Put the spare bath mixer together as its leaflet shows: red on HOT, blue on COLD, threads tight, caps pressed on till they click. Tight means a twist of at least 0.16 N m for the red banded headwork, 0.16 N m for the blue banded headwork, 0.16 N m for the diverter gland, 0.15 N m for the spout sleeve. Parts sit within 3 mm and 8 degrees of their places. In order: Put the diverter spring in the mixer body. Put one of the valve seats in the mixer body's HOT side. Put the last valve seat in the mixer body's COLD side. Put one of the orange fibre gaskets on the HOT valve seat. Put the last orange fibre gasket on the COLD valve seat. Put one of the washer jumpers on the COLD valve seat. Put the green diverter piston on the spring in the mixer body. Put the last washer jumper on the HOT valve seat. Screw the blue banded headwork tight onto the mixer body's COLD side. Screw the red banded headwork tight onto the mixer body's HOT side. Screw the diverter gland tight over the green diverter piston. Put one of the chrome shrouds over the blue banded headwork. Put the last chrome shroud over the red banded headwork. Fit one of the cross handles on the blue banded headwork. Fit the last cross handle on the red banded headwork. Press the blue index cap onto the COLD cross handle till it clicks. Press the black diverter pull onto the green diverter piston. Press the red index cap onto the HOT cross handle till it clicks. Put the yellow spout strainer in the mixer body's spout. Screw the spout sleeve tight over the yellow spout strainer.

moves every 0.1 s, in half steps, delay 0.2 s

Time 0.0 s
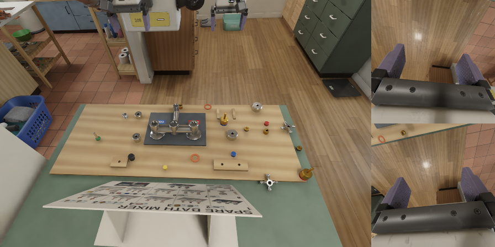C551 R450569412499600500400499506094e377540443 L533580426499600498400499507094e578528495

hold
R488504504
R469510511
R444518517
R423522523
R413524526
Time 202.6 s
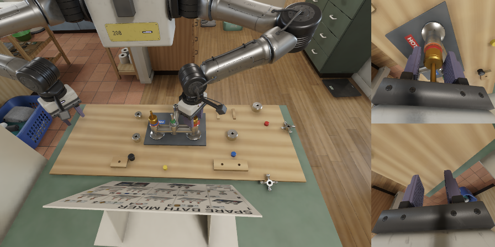C551 R393618357499600500431499427040e318559383 L500631359501600499444499417042e573564386

L500502500500456500500e500502500
L500500500500482500500
L500498500500496500500
hold
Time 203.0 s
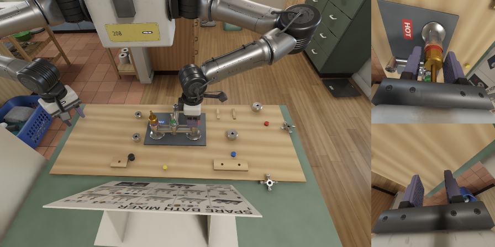C551 R393619357499600500431500427040e318560383 L500631360502600500493500400042e573565386

hold
L500500500500500500496
hold
hold
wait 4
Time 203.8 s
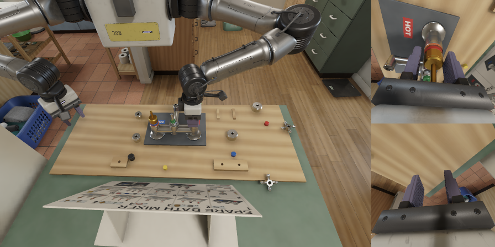C551 R393618357499600500431499427040e318559383 L500631360502600500495500400042e573565386

L500500500500500500496
hold
L500500500500500500496
hold
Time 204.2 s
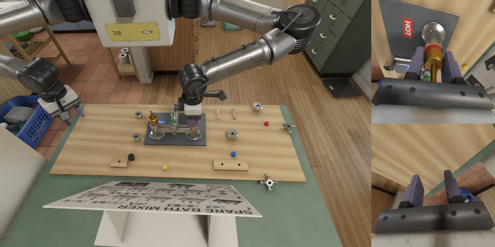C551 R393618357499600500431499427040e319559383 L500631360502600500495500400034e573565386

L501500503500500500496
hold
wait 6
L502502501500504500500
L502502501500522500500
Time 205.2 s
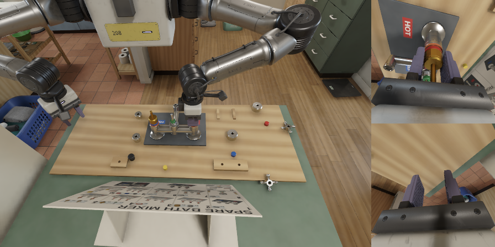C551 R393618357499600500431499427040e318559383 L500631360502600499495499400032e573565386

L502502501500544500500
L502502501500570500500
L503502499500590500500e499490497
L503502499500600500500e497488497
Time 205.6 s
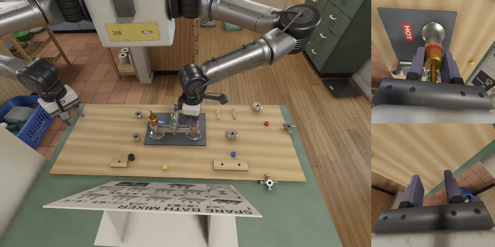C551 R393618357499600500431499427040e318559383 L500631360501600499472499404032e573565386

L501502498500602500500e499492497
L501502498500602500500e499492497
L501500498500602500500e499492497
L501500498500602500500e499492497
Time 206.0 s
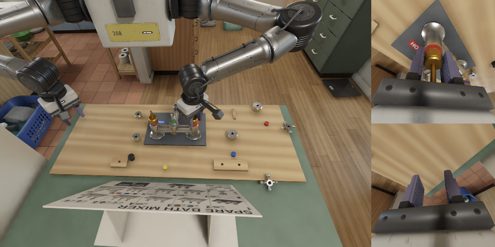C551 R393618357499600500431499427040e318559383 L500631359500600498415500447032e573563385

L499500497500602500500e497492497
L499502497500602500500e497492497
L499502497500602500500e497492497
L497502497500602500500e498494495
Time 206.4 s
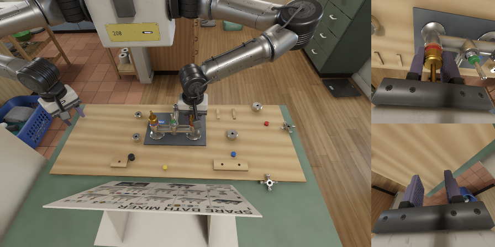C551 R393618357499600500431500427040e318559383 L500631358499600499402500521032e573561385

L496502498500602500500e497494497
L496502498499602502500e497490497
L496502498499600502500
L496502498500602500500
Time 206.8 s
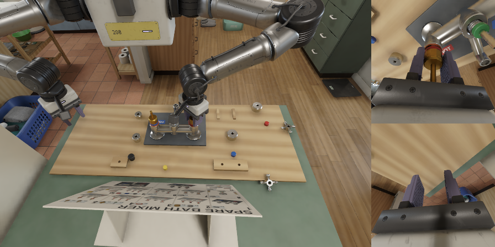C551 R393618357499600500431500427040e319559383 L498631358498600500444499583032e572560384

L496502498500602500500
L496502500500602500500
L496502500500602500500e495488496
L496500500502602501500e495488496
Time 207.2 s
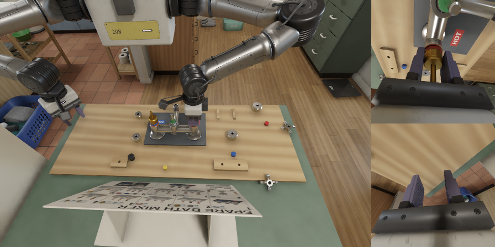C551 R393618357499600500431500427040e319559383 L498631358499600501516499599032e572558384

L496500500502600501500e497490497
L497500501500602500500e495490496
L497500501500602500500e495490496
L497500501500602500500e497490497
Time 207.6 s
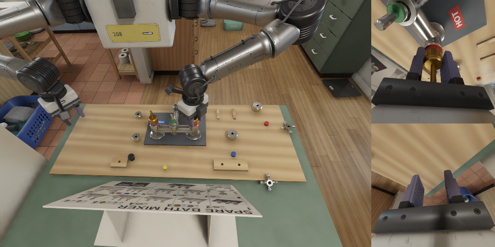C551 R393618357499600500431499427040e318560383 L497631359500600502580499560032e571556383

L497500501500602500500e497490497
L497500501502602501500e497490497
L497500501502602501500e497492497
L497500501500600500500e497490497
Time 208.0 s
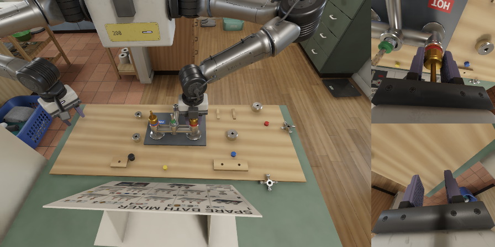C551 R393618357499600500431499427040e318559383 L498631360501600502599499489032e570554383

L499498502500598500500e498490499
L499498502500582500500e500494500
L499498502500558500500e500494500
L499498502500530500500
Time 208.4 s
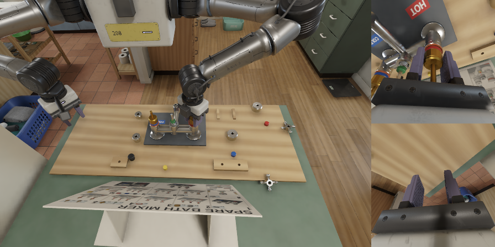C551 R393618357499600500431499427040e319559383 L499631361502600501566499425032e570552382

hold
hold
hold
L500498500500500500514
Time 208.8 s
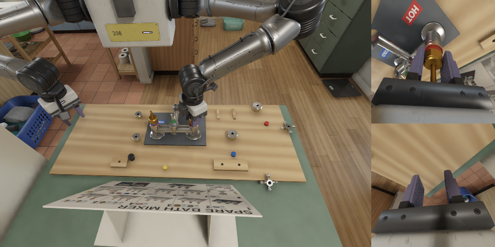C551 R393618357499600500431499427040e318559383 L499631360502600500550499414032e569552382

L500498500500500500511
hold
hold
hold
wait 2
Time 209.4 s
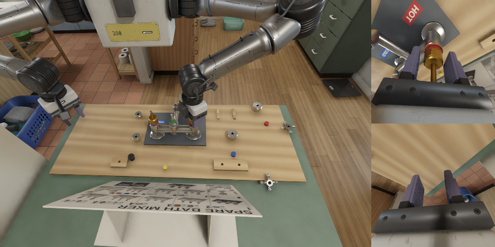C551 R393618357499600500431499427040e318559383 L499631361502600500550499413046e569552382

hold
L500500500500496500500
L500500500500478500500
L500500500500456500500
L502500501500430500500
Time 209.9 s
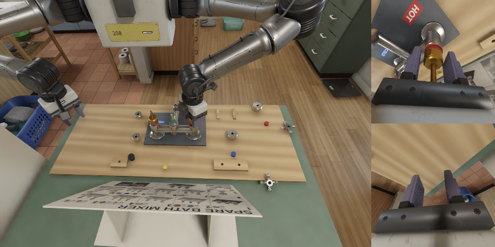C551 R393618357499600500431499427040e318559383 L499631361502600500553499415043e569552382

L502500501500410500500e503506503
L500500500500400500500e502504501
L498500499500398500500e502506501
L498500499500398500500e504508502
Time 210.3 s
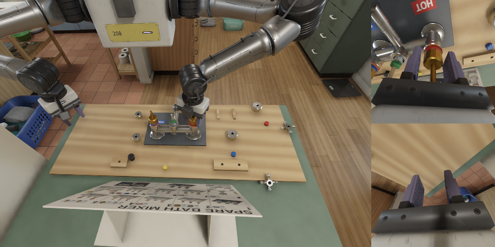C551 R393618357499600500431499427040e318560383 L499631361502600502590499457043e570553383

L499500502500398500500e503510503
L500500500500398500500e502504501
L500502500500398500500
L499500497500398500500
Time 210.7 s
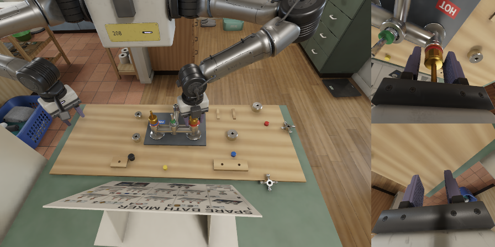C551 R393619357499600500431499427040e318559383 L497631360500600502595499531043e571555383

L500502500500398500500
L501500503500398500500e503506503
L502500501500398500500e501504503
L500498500500398500500e501506503
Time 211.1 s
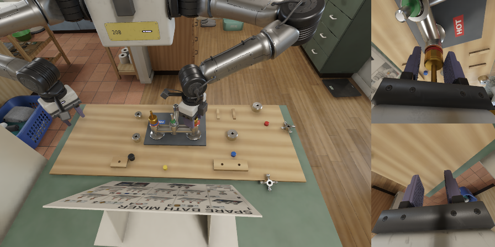C551 R393618357499600500431500427040e319559383 L497631359498600501547500588043e571557383

L500498500500398500500e502508501
L500498500500398500500e502506501
L500500500500398500500e501506503
Re497512501 L500504500500398500500e501512503
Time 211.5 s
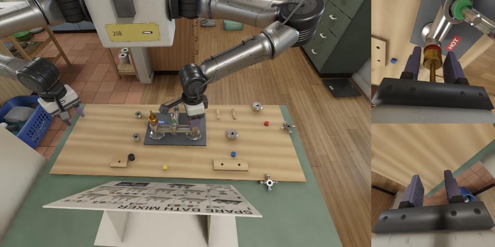C551 R393618357499600500431499427040e318559383 L498631358498600500472500596043e572559384

L499500502502398501500e504512502
L500498500502398501500e502506501
L501502498500398500500e502506501
L500500500500398500500
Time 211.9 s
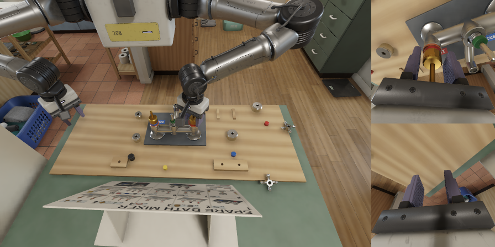C551 R393618357499600500431499427040e318559383 L499631357498600499413499550043e572560385

L499498502500398500500
L500500500500398500500
L500502500500398500500e500504500
L500502500500398500500
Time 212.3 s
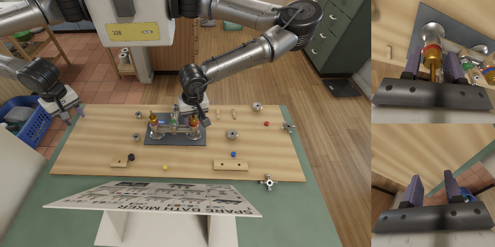C551 R393618357499600500431499427040e318559383 L500631358500600498403499476043e573562385

L500500500500402500500
L500498500500420500500
L500500500500442500500
L500500500500468500500
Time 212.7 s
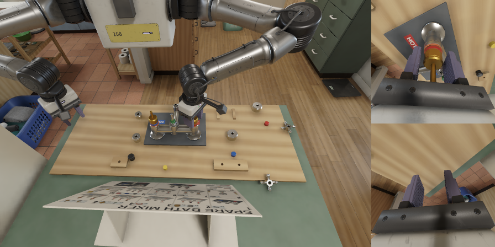C551 R393618357499600500431499427040e318560383 L500631359501600499444499417043e573564385

hold
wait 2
L500500500500500500493
hold
hold
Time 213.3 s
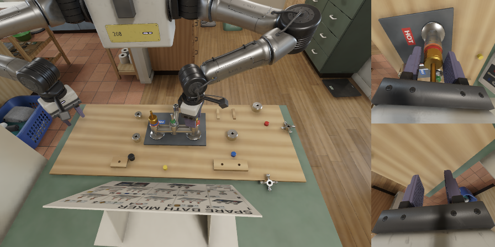C551 R393618357499600500431499427040e318560383 L500631359501600499462499407043e573565386

hold
L500500500500500500493
L500500500500500500493
L500500500500500500493
hold
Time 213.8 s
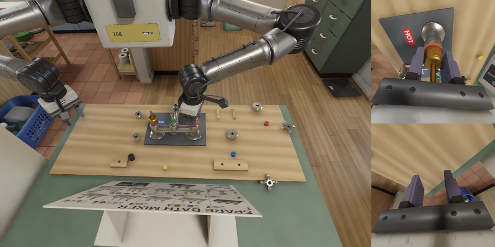C551 R393618357499600500431499427040e318560383 L500631359501600499462499407033e573565386

hold
L500500500500500500493
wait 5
L500502500500504500500
L500502500500518500500
L500502500500538500500e497490497
L500502500500562500500
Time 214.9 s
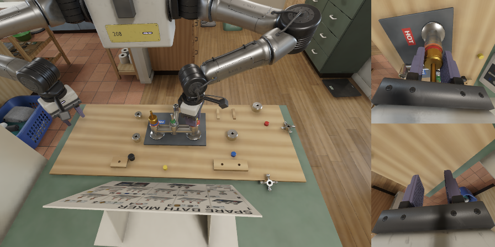C551 R393618357499600500431499427040e318560383 L500631359501600499460499409031e573565386

L500502500500582500500
L501502498500588500500
L501500498500590500500
L501500498500590500500e497490497
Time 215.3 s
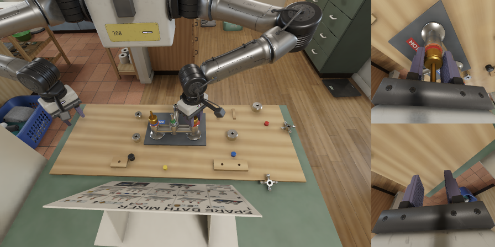C551 R393618357499600500431500427040e318560383 L500631359500600498421499439031e573563385

L501500498500590500500e497488497
L501500498500590500500e497490497
L499500497500590500500e498492495
L499500497500590500500e497494497
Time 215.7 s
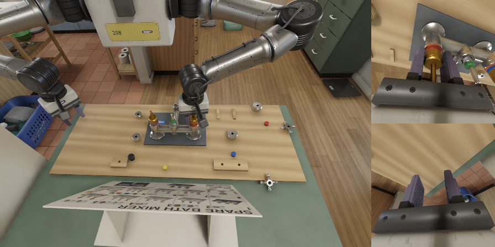C551 R393618357499600500431500427040e318559383 L500631358499600498400499501031e573562385

L499500497500590500500e497496497
Re500496500 L499500497500590500500e497492497
L498500499500586500500e497490497
L498500499500570500500
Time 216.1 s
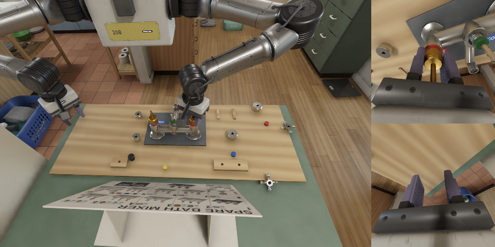C551 R393618357499600500431500427040e319559383 L499631357498600499423499564031e572560385

L498500499500552500500
L498500499500530500500
hold
hold
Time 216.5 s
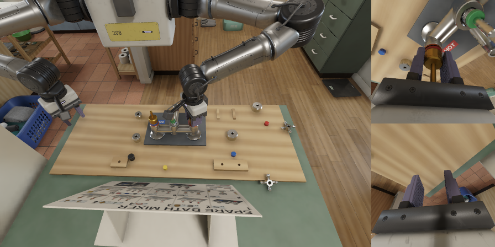C551 R393618357499600500431499427040e319559383 L498631358498600500459499591031e572559384

L498500499500524500500
L498500499500544500500
L498500499500534500500
hold
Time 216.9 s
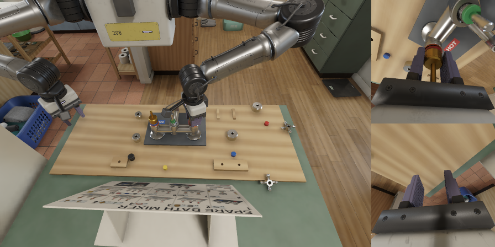C551 R393618357499600500431499427040e319559383 L498631358498600500471499596031e572559384

hold
L497500501500526500500
L497500501500546500500
L499500502500534500500
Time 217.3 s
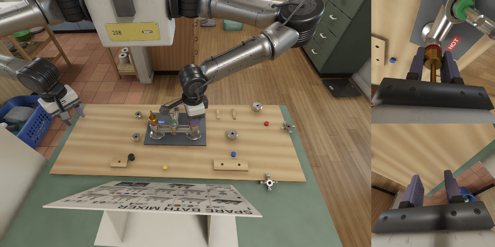C551 R393618357499600500431499427040e319559383 L498631358498600500482499598031e572559384

L499500502500514500500
Le502492501
hold
hold
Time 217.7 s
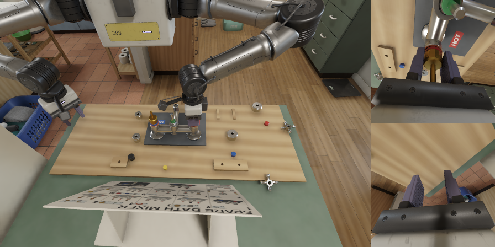C551 R393618357499600500431499427040e319559383 L497631358499600500502500600032e572559384

L500500500502524501500
L500500500502544501500
L500500500500532500500
L500500500500514500500
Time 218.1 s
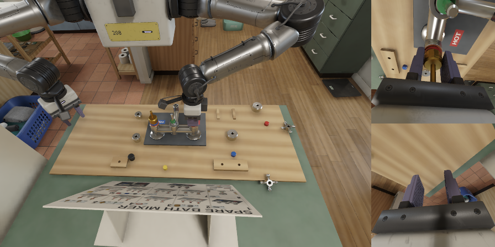C551 R393618357499600500431499427040e319559383 L497631358498600501513499599032e572558384

hold
hold
L500500500500524500500e498494499
L500500500500544500500e499490497
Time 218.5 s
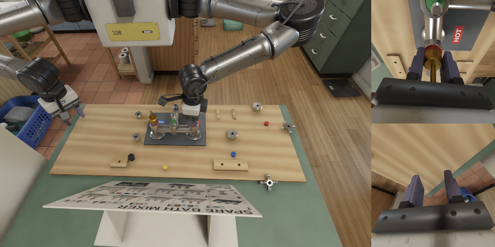C551 R393618357499600500431499427040e319559383 L497631358498600501523499597031e572558384

L502500501500534500500
hold
hold
hold
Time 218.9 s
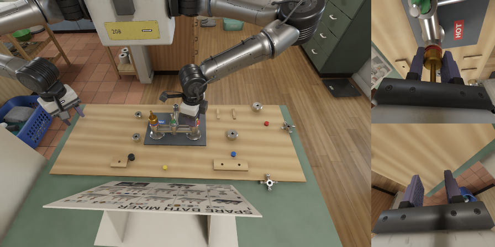C551 R393618357499600500431499427040e319558383 L497631359499600501542499591032e571557384

L500500500500526500500
L500500500500544500500
L500500500500534500500
hold
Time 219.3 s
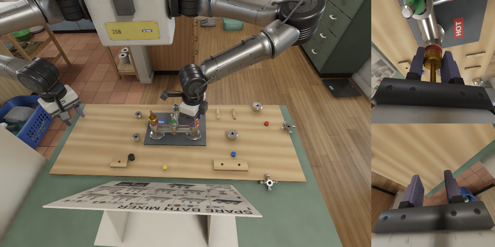C551 R393618357499600500431499427040e319559383 L497631359499600502552499585032e571557384

hold
L500500500500524500500
L500500500500544500500
L500500500500534500500
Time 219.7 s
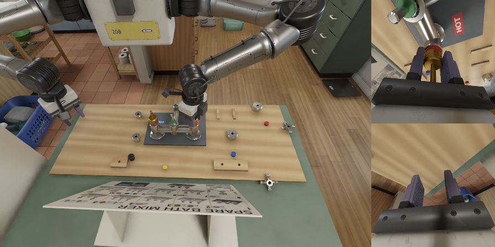C551 R393618357499600500431499427040e319559383 L497631359499600502562499579032e571557384

hold
hold
L499500502500526500500
L497500501500546500500e495490496
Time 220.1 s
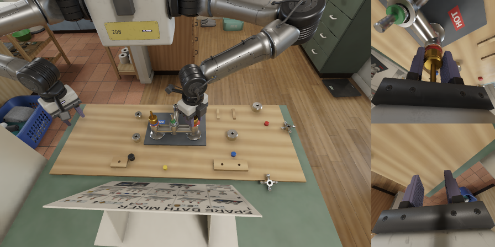C551 R393618357499600500431499427040e319559383 L497631360499600502575499566031e571557384

L498500499500536500500
hold
hold
hold
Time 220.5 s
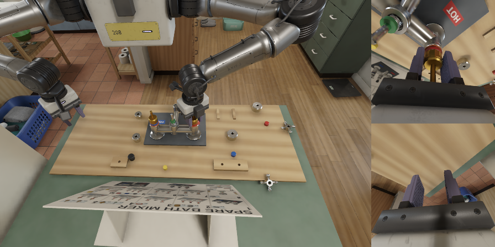C551 R393618357499600500431500427040e319559383 L497631360500600502587499549032e571556383

L500500500500524500500
L500500500500544500500
L500500500500534500500
hold
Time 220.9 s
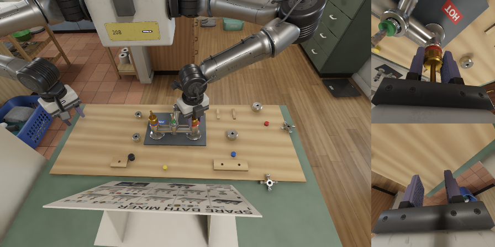C551 R393618357499600500431499427040e319559383 L497631360500600502593499538031e571555383

hold
L498500499500524500500
L498500499500544500500
L499500497500536500500
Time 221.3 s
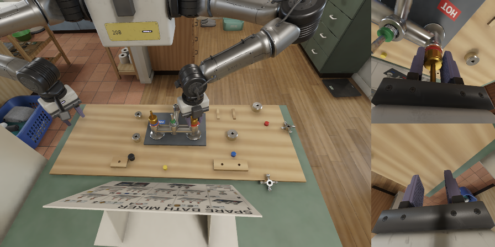C551 R393618357499600500431499427040e319559383 L497631360500600502596499528031e571555383

hold
L498500499
hold
L498500499500506500500
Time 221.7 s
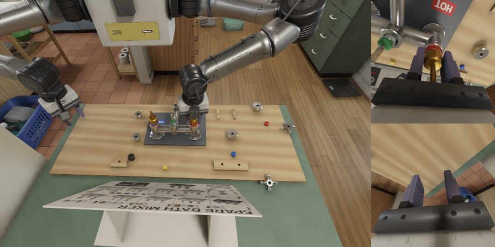C551 R393618357499600500431500427040e319559383 L498631361500600502600499509032e571555383

L498500499500524500500
L498500499500542500500e497490497
L497500501500532500500
hold
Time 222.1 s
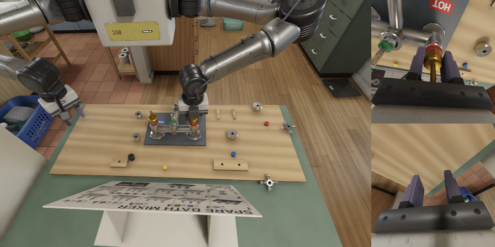C551 R393618357499600500431500427040e319559383 L498631361501600502600499498032e571555383

hold
L497500501500502500500
L498500499500506500500
L498500499500524500500
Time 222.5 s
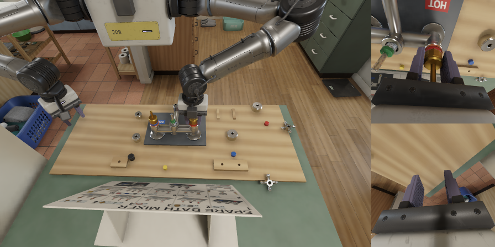C551 R393618357499600500431500427040e319559383 L498631361501600502599499488031e570554383

L498500499500542500500
L498500499500532500500
L498500499499514502500
hold
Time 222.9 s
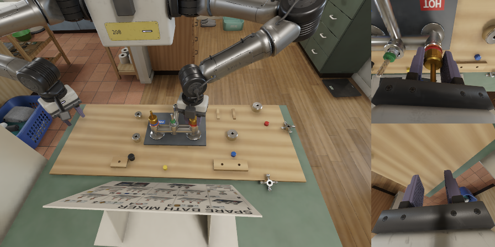C551 R393618357499600500431500427040e319559383 L498631361502600502595499470032e570554382

hold
L497500501500524500500
L497500501500544500500
L498500499500534500500
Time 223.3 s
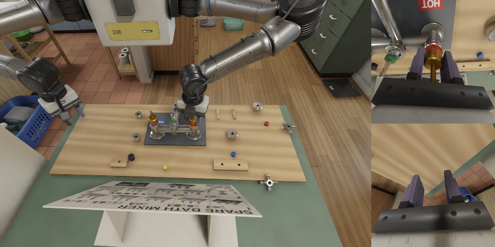C551 R393618357499600500431500427040e319559383 L498631361501600501594499466031e570554383

L498500499500514500500
hold
hold
L497500501500526500500
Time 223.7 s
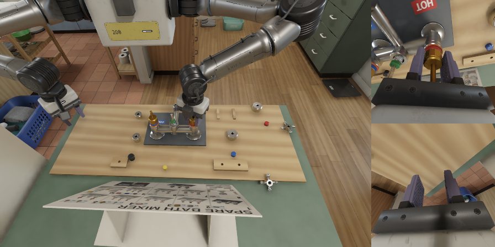C551 R393618357499600500431499427040e319559383 L499631361502600501586499449032e570554383

L499500502500544500500e495488496
L499500502502534501500e497488497
Le498498499
L497500501500504500500
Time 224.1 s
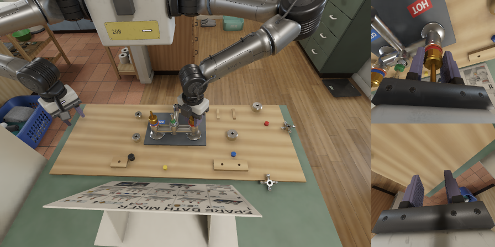C551 R393618357499600500431499427040e319558383 L499631361502600501575499434032e570553382

hold
L498500499500504500500
L499500502500522500500
L499500502500540500500
